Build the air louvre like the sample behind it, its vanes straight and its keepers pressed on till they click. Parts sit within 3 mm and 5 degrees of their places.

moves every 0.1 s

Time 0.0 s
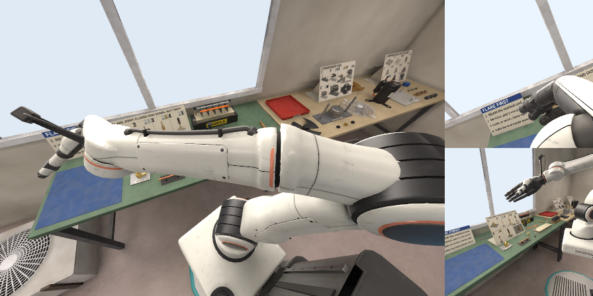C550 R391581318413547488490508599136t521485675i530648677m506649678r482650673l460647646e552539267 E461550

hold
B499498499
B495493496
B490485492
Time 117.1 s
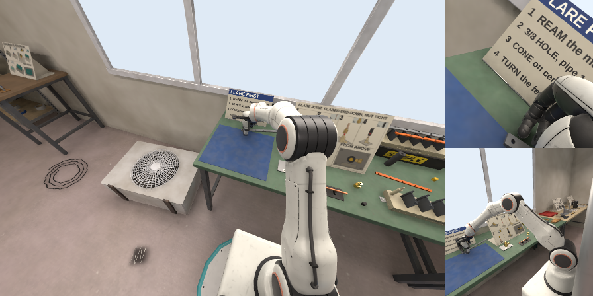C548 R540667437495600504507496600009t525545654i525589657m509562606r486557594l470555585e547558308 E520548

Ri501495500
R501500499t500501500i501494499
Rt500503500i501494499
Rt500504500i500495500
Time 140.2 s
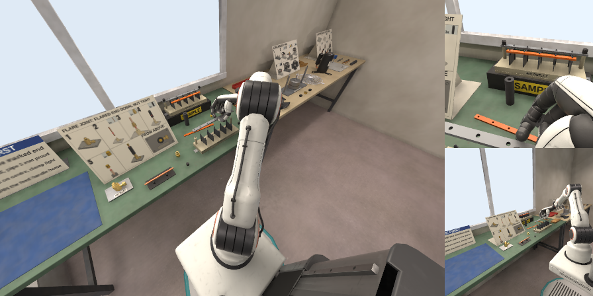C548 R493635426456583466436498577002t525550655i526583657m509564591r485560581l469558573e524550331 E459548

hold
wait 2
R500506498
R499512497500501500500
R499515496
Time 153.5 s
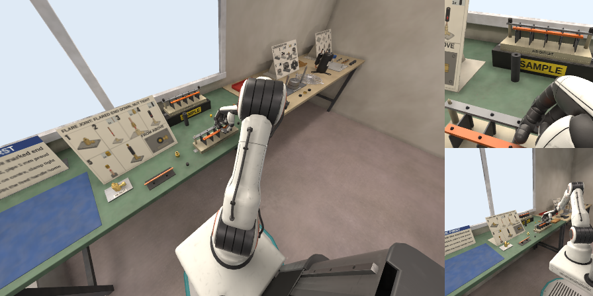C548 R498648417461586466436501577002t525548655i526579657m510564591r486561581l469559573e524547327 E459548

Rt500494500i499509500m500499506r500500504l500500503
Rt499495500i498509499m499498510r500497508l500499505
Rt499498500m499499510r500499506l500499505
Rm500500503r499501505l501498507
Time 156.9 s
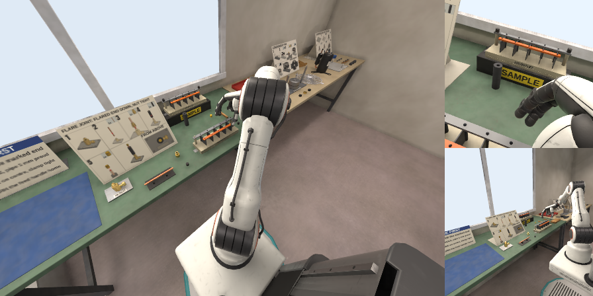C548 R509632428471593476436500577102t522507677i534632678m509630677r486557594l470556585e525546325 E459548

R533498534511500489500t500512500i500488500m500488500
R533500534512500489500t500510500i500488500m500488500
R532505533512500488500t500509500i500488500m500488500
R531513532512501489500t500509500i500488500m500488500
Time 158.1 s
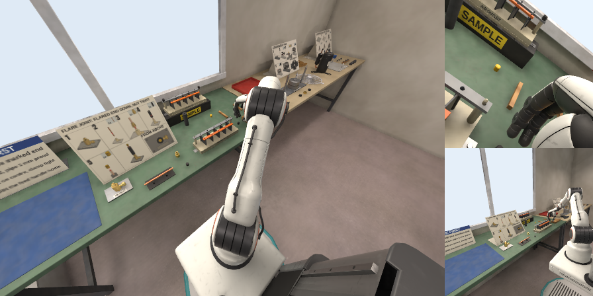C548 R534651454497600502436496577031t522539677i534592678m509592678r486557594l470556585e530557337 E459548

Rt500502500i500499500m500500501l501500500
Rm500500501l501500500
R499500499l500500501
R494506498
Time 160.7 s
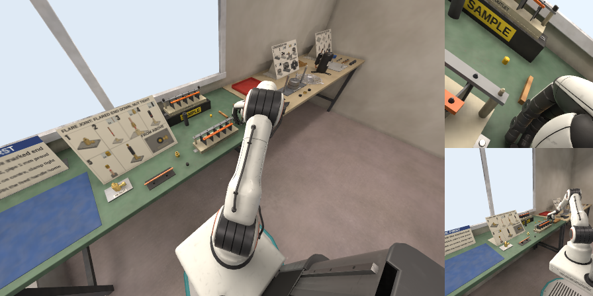C548 R532661454498600502436497577014t522547677i534583678m509582678r486557594l469556584e530559339 E459548

Rt500504500i500496500m500495500
Rt500499500i500496500m500495500
Rt500501500i500499500m500499500
Rt500505498i499499499m500498498r500500499
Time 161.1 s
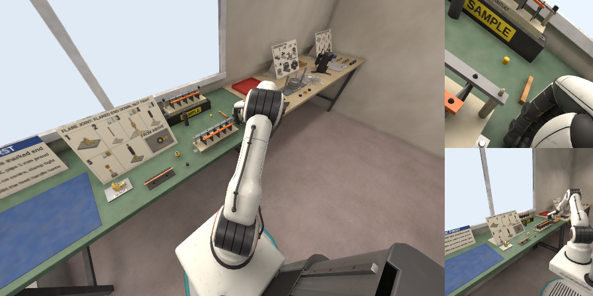C548 R532661454498600502436496577008t522548677i534578678m509577679r486557594l469556584e530559339 E459548

Rt500510498i499497499m500497498r500500496l501501496
Rt501513496i499495498m500495497r500500496
Rt501511497r500500496l501501496
R499498499t500511497i499494498m499494498r500500496l501501497
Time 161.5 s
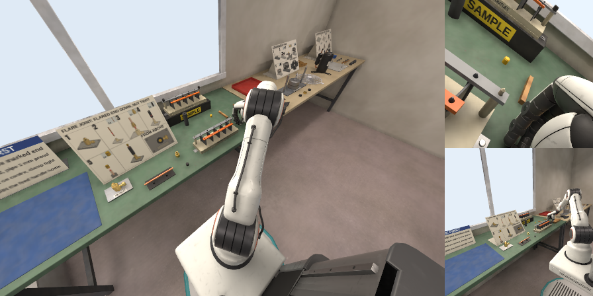C548 R532661454498600502436497577005t522551676i534578678m509577677r486557589l470557580e530559339 E459548

R499488499r500501496l501501497
R499476498r500501496l500501497
R498463497t501510497i498494498r500501496l500501497
R496458496
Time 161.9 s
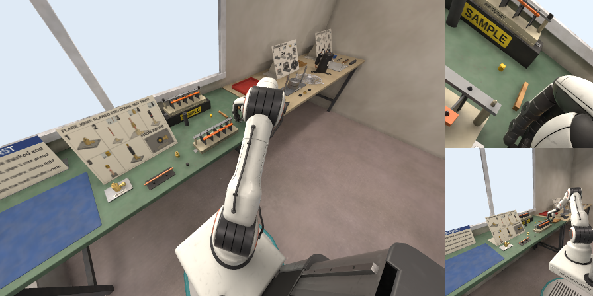C548 R531655454497600503436496577003t521552676i534578678m508575677r486558585l470558577e529556336 E459548

R491456493m500497499r499501496l500501497
R486459490
R480466486
R477476483m500497498r500502499l500500499
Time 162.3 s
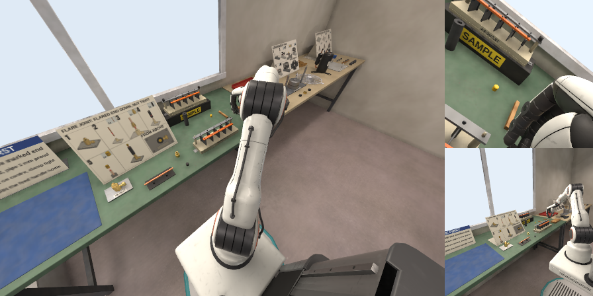C548 R526636450498600503436496577004t522552676i534579678m508575678r486559580l469559573e525548329 E459548

R481489486
R488498491
R495502496
hold
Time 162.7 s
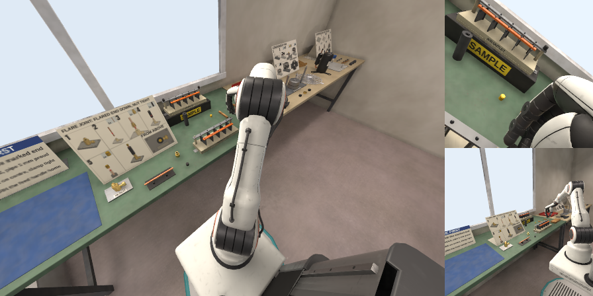C548 R520634446498600503436496577004t522552676i534579678m508575677r486560580l469559573e523545325 E459548

hold
R495503497
R491506495
R491506495
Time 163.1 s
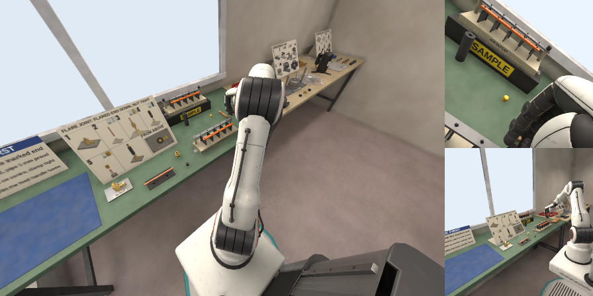C548 R517636445497600502436496577004t522552676i534579678m508575677r486560580l469559573e522545324 E459548

R495505496
R497504498
R499504499
R500504499
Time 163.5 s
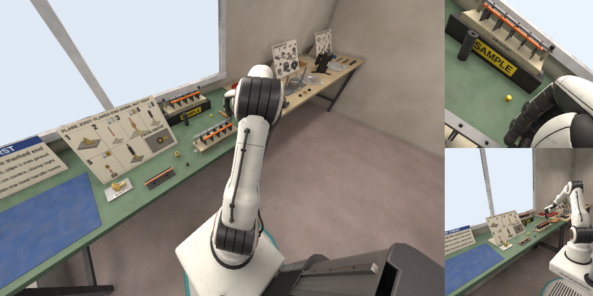C548 R516638445498600503436496577004t522552676i534579678m508575677r486560580l469559573e521545324 E459548

R500504499
R500504499
R500505498t500509497i498492497m500498499r500501499
hold
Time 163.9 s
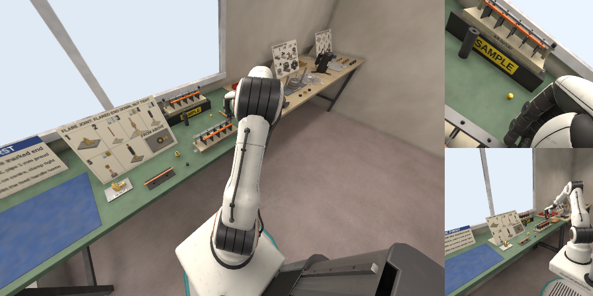C548 R517640445498600503436496577004t522552676i534578678m508576677r486561580l469559572e522545325 E459548

hold
hold
Rt500505499i499496499m500498500
Rt501500500i500500501m500499500
Rt500499500i500501500m500501500
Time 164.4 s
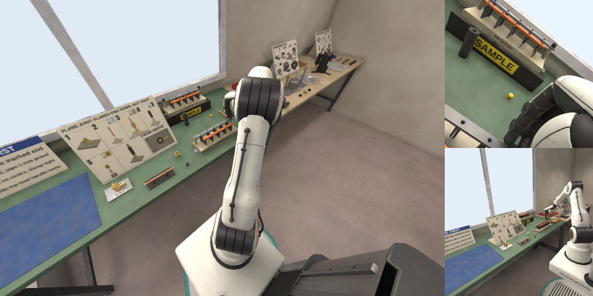C548 R517640445497600503436496577004t521552676i534579678m508576678r486561579l469559572e522545325 E459548

Rt500498499i500501499m500502499
Rt500498500i500502499m500503500
Rt500497500i500502499m500504500
Rt500493501i499509500m500512501r500498505l501498504
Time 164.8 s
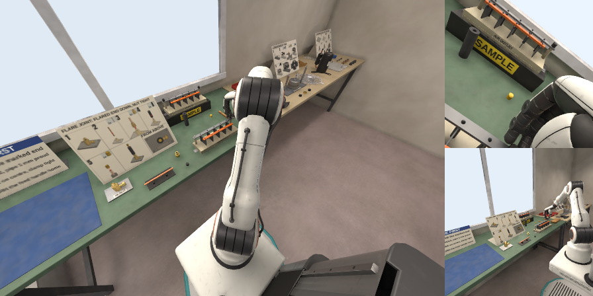C548 R516640445497600503436496577010t522549676i534582678m508580677r486561579l469559572e522545325 E459548

Rt500495500i499508500m501513500l500498504
Rm501507500r500496506l501498508
Ri500501500m500501500r500498507
R500494500m500498500r500499506
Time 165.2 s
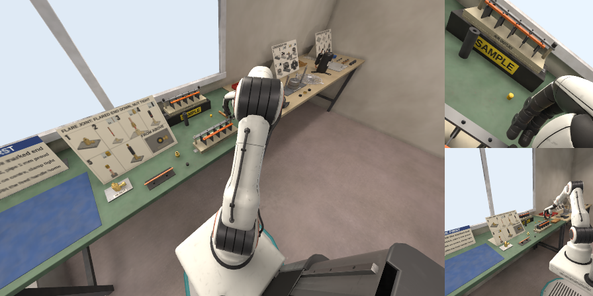C548 R516640445497600503436496577025t522544676i533589678m509590678r486557588l469556580e522545325 E459548

R499484500r500501505l500500502
R496480504r500500503l500500502
R492487511r500500503
R491498514l501499502
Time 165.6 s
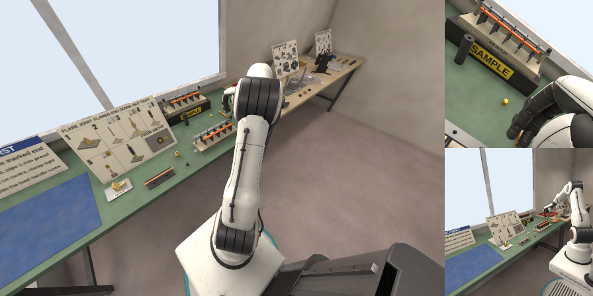C548 R515634447497600503436496577024t522544676i534589678m509589678r486557592l469556583e521545326 E459548

R493505510
R496507505
R498507502
R499508500
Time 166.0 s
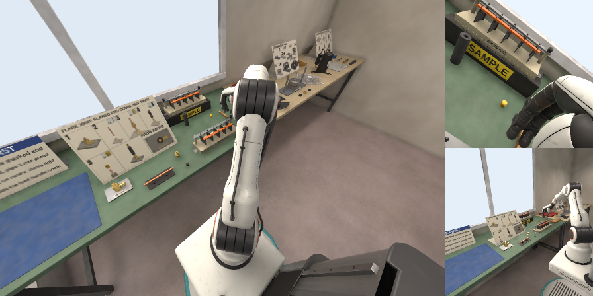C548 R513637451498600502436497577024t522544676i534589678m509589678r486557594l470555584e521548329 E459548

R500508500
R500509499t499500501
R500509499
hold
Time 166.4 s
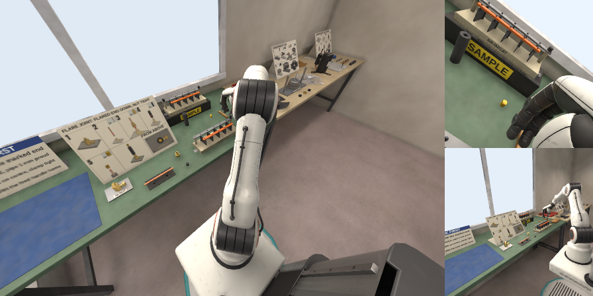C548 R513638451498600502436497577024t522544676i534589678m509589678r486557594l470555584e521548330 E459548

hold
R500502498t499499501
R501496496
R504495490
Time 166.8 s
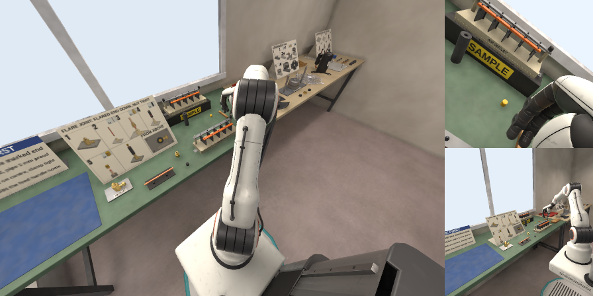C548 R513637450498600502436497577023t521544677i534589678m509589678r486557594l470555584e521547329 E459548

R508496485
R508501486t500500499
R506507490
R503512494
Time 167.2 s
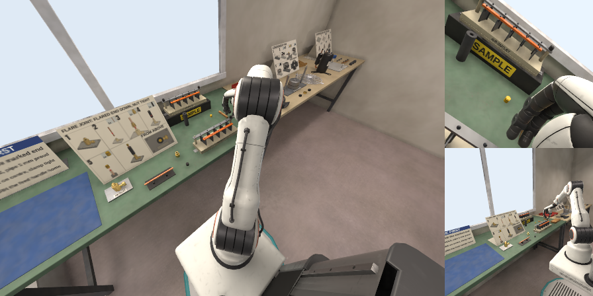C548 R516638445497600503436496577024t521544677i534589678m509589678r486557594l470555584e521545325 E459548

R501512497
R500507499
R500502499
hold
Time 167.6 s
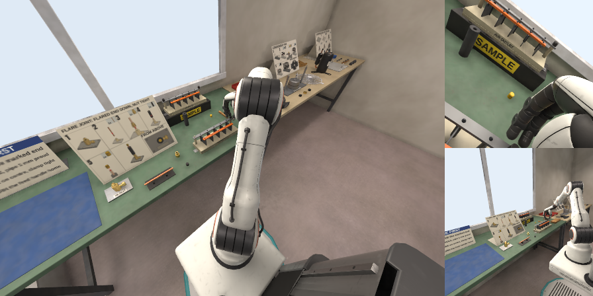C548 R516642445497600503436496577024t521544676i534589678m509589678r486557594l470555584e522545325 E459548

hold
Rt500502500i500498500m500498500
Rt500504500i500496500m500496500
Ri500495500m500496500
Rt500504500i500495500m500496500
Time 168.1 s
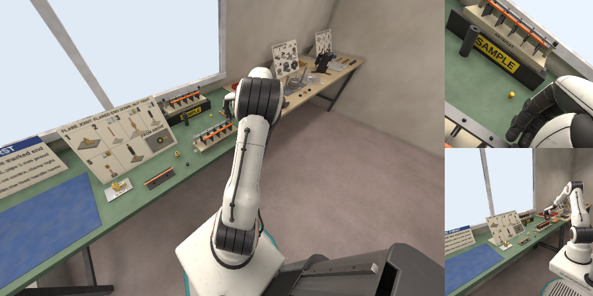C548 R517642445497600503436496577016t521547676i534585678m509585678r486557594l470555584e522545325 E459548

Rt500504500i500495500m500496500
Ri500495500m500496500
Rt500504500i500495500m500496500
Rt500504500i500497500m500495500
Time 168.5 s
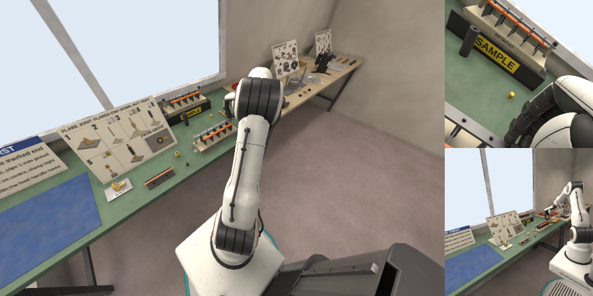C548 R516642445497600503436496577008t521551677i534580679m509580678r486557594l470555584e522545325 E459548

Rt500500499i500499500m500499500
R500498499t500504499i499497499m500499499r500500498l500500499
R500497499t500506498i499496498m500499498r500500496l501500496
R500496499t500505499i499497499r500500496
Rt500505499i499496499m500497499r500500496l501501496
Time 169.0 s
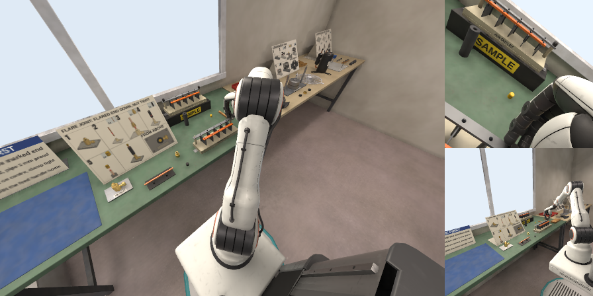C548 R517641445497600502436497577007t521552676i534579678m509580677r486557590l470555581e522545325 E459548

Rt501506499r500500496l500501496
Rt501507498r500500496
Rt500505498
Rt500502500i500499500m500499500r500500501l500500501
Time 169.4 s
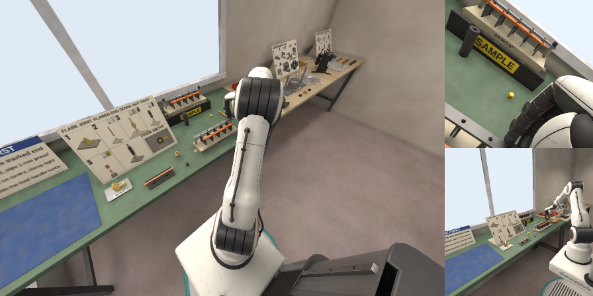C548 R517641445497600503436496577007t522552676i534579679m509580678r487557586l470556577e522545325 E459548

Rt500499500i500501500m500501500r500500502l500500502
Rt500499500i500501500m500502500r500500502
Rt500498500i500502500m500502500l501500501
Rt500498500i500503500m500503500
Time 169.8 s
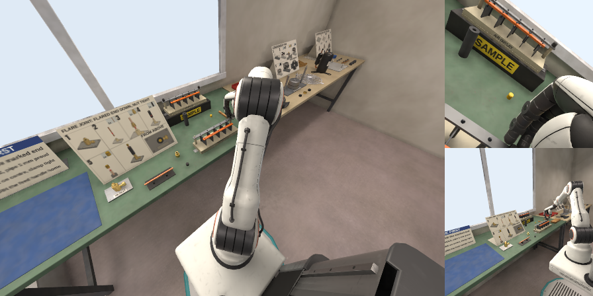C548 R517641445497600503436496577011t521549677i534582679m509582678r487556588l470556579e522545325 E459548

Rt500495500i500507500m500506500r500500501l501500501
Rt500492500i500510500m500508500r500500503l500500502
Rt500494500i500507499l500500502
Rm500504500r499500503l500500502
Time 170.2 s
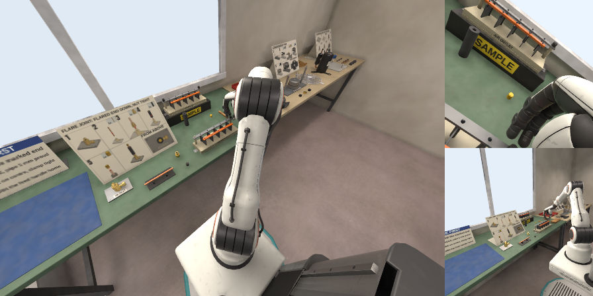C548 R517641445497600503436496577026t521542677i534591678m509590678r487556591l470556581e522545325 E459548

Rr499500502l500500503
Rr499501502
R499497498l500499502
R497488495
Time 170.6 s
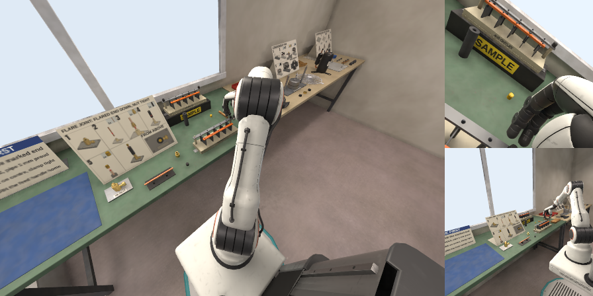C548 R516640444497600502436496577028t521542677i534591678m509591678r486557593l469556584e522545325 E459548

R494479491501500500500
R486480480503500500500l501500500
R478487469504500500500
R473494462505500500500
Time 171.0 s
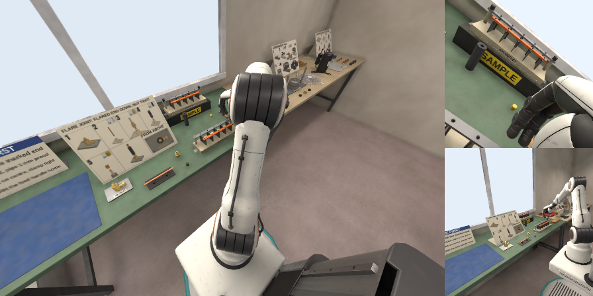C548 R509633435497600508436492577028t521542677i534591678m509591678r486557593l470556585e518539315 E459548

R471497459505500500500
R470500457504500501500
R468501456503499501500
R468503456503499501500
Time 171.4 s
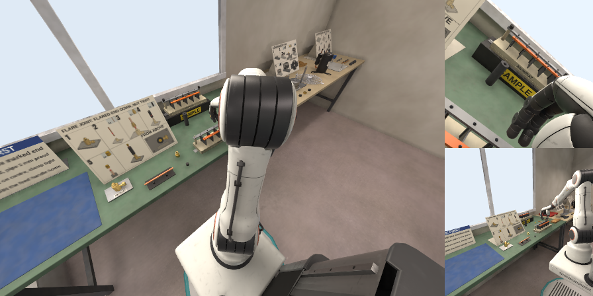C548 R496634418497599515436487576028t521542677i534591678m509591678r486557594l470556585e513532295 E459548

R468503456
R469502456
R469502457
R468502458498499500500
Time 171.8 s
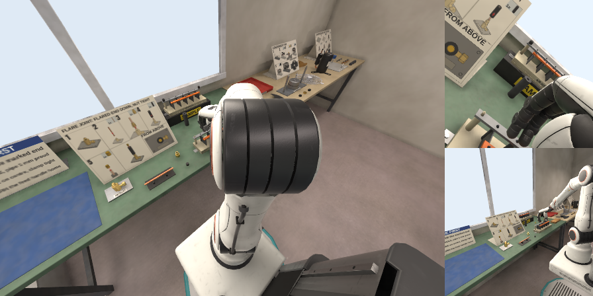C548 R482635399497599516436486576028t521542677i534591678m509591678r486557594l470556585e511530277 E459548

R468502458496499500500
R469502458495500500500
R468504459494500500500
R469507460494499500500
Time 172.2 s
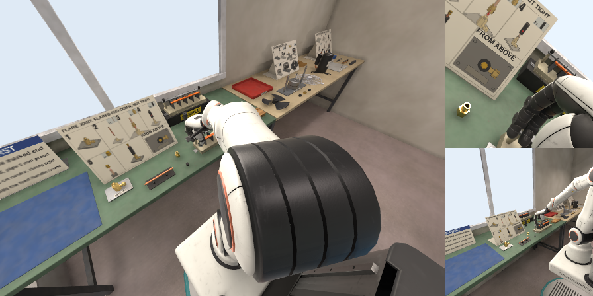C548 R468637381498599510436491576028t521542677i534591678m509591678r486557593l470556585e514531262 E459548

R471512462494499500500
R475521468494500500500
R480528475495500500500
R488530485
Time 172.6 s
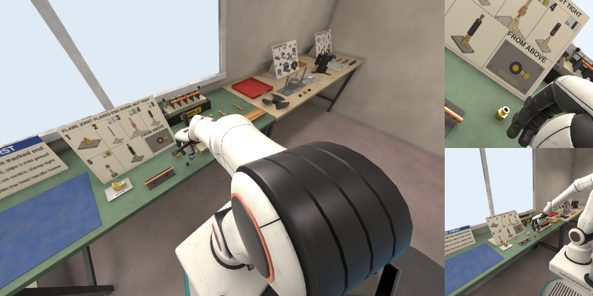C548 R458647368499600504436497577028t521542677i534591678m509591678r486557593l470556585e518532260 E459548

R495524494
R499514498
hold
R500499500
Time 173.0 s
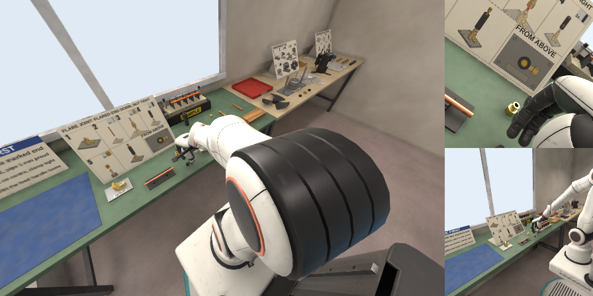C548 R458652367498600503436496577028t521542677i534591678m509591678r486557593l470556585e516531264 E459548

hold
hold
hold
R501500501
hold
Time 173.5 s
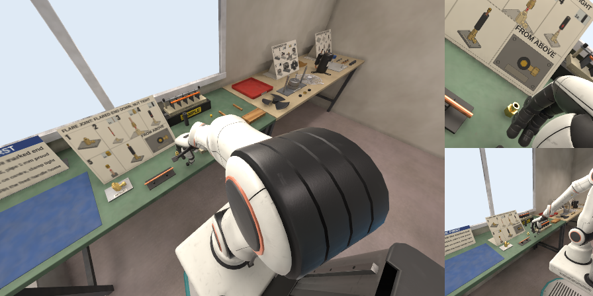C548 R458652367498600503436496577028t521542677i534591678m509591678r486557593l470556585e516531264 E459548

hold
hold
R497508500
R493516500
R494518500
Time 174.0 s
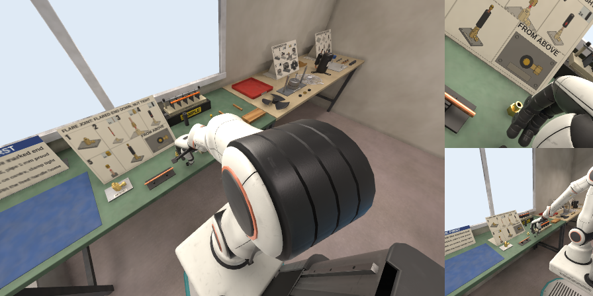C548 R457654367498600503436497577028t521542677i534591678m509591678r486557593l470556585e515531267 E459548

R497514500
R499512499500500501500
R500510499
R500505500
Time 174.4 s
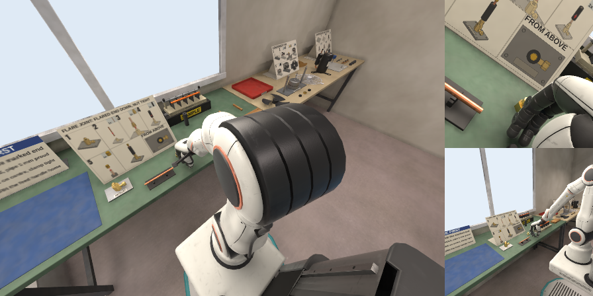C548 R455661367498600503436497577028t521542677i534591678m509591678r486557593l470556585e513530272 E459548

hold
hold
Rt500504500i500498500m500497500
Rt500506500i500496500m500495500
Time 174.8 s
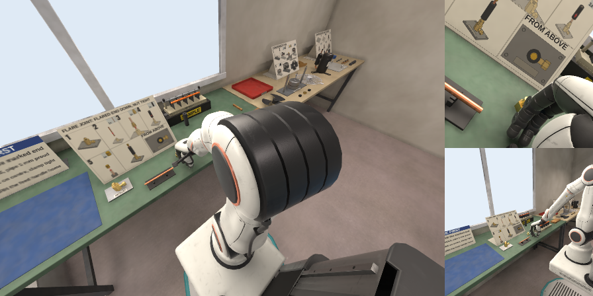C548 R455661368498600502436497577029t522541677i534591678m509591678r486557593l470556585e513530273 E459548

R500502499i500496500m500495500
Rt500507499i500496500m500495500
Rt499507499i500496500m500495500
R499502500t499507499i500496500m500495500
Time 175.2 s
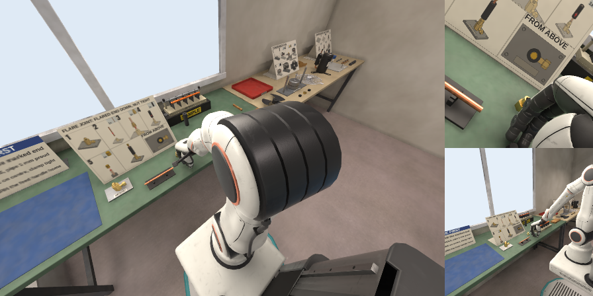C548 R455661368498600502436497577020t522543677i534585678m509584678r486557593l470556585e513530273 E459548

Rt499507499i500495500m500495500
Rt499508499i500495500m500495500
Ri500495500m500495500
Rt499509499i500495500m500495500
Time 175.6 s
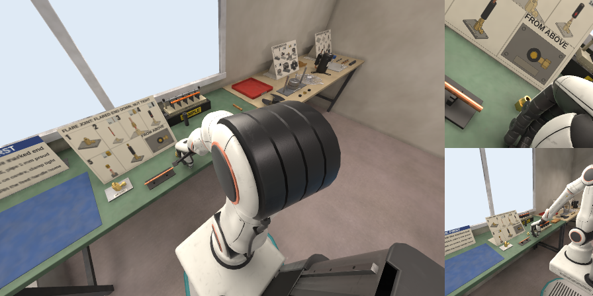C548 R456661368498600501436498577013t522544678i534579678m509577678r486557593l470556585e512530273 E459548

Rt499509499i500495500m500496500
Rt499510499i500495500
Rt499507499i499499500
Rt499511497i499498499m499498499r500500499l500500499
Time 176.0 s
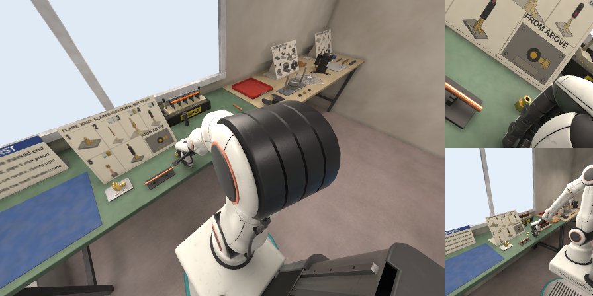C548 R456661368498600501436498577008t523545678i534575679m509574678r486557593l470556585e512530274 E459548

Rt499515496i498497498m499496498r500500496l500500496
Rt500518495i499495498m499495497l501501496
Rr500500496l501501496
R498500500t500518495i499495498m500496498r500501496l501501496
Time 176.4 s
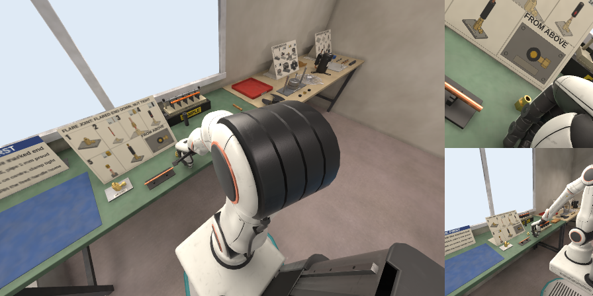C548 R456661368498600501436498577005t523546678i534574678m508571676r486557589l470557580e512530274 E459548

R498490500r500501496
R498479501r500501496l501501497
R499466505m500496498r500501496l500501497
R503459512
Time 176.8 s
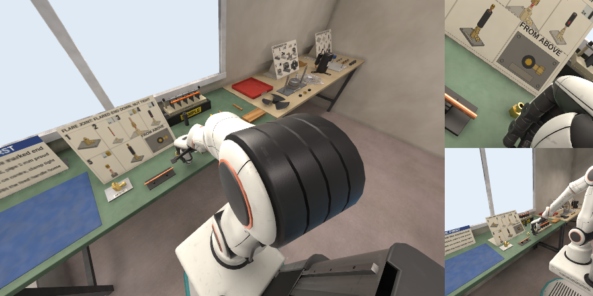C548 R455653368498600503436496577003t522549677i534576678m509572677r486558584l470558576e515531267 E459548

R508457522i498492497m500495498r500501496l500501497
R512461532
R514470540
R514480545r499502499
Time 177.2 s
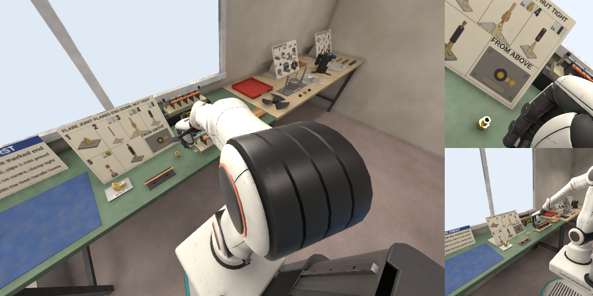C548 R459638378497600503436496577003t522549677i534576678m509572677r486559580l469559573e514530267 E459548

R514486546
R514490543
R512494534
R508501523
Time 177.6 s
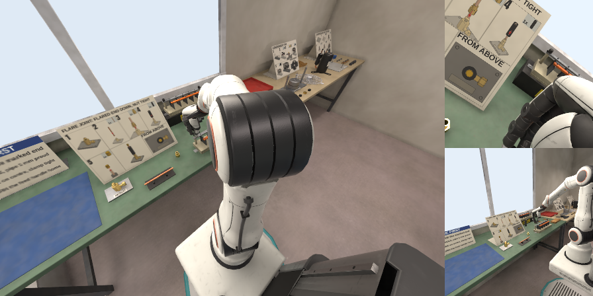C548 R465633398497600502436497576003t522549677i534576678m509572677r486560580l469559573e510530281 E459548

R505504514t501513496r500501499
hold
hold
R500500499
